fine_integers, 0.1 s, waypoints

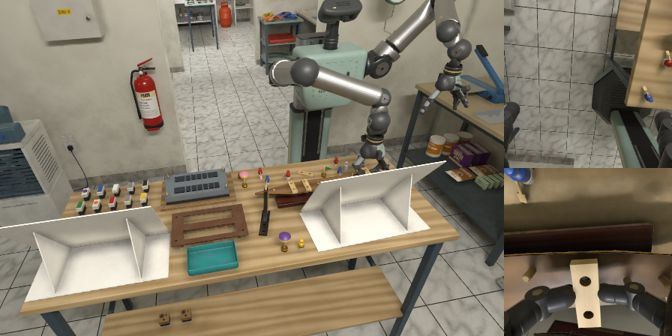R 525 2 75, 2 -2 -100, 2 100 -2, 18, tips 0 -20 129, 23 87 141, 0 16 130, -23 88 141. L 418 344 266, 0 0 -100, 0 -100 0, 126, tips 0 76 145, 23 -102 129, 0 -74 147, -23 -102 129. Base. Camera 1442 -633 850, -80 15 -58, 20 98 -3
52463,231,7453,321,31244,-260,1806,0,-1986,12862,2303,8744,14100,0,1590,12986,-2303,8781,14059,41781,34366,26564,31397,3,-29,12610,0,7553,14500,2303,-10241,12923,0,-7410,14652,-2303,-10241,12923,0,0,0

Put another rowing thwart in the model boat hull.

52412,286,7200,326,31212,103,387,0,-1706,12756,2303,9256,13776,0,1215,12768,-2303,8770,14067,41770,34291,26589,31409,12,-9,12610,0,7574,14486,2303,-10307,12872,0,-7410,14652,-2303,-10307,12872,4,30,1
